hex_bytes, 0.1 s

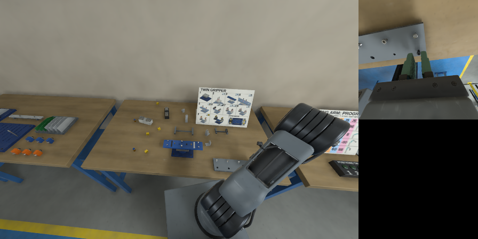R 449 701 291, 0 100 1, 100 0 -7, 16. Base. Head -10 46. Camera 763, 0 72 69, 100 0 0

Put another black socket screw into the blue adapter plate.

7F580185B800800800BF1800800800800800
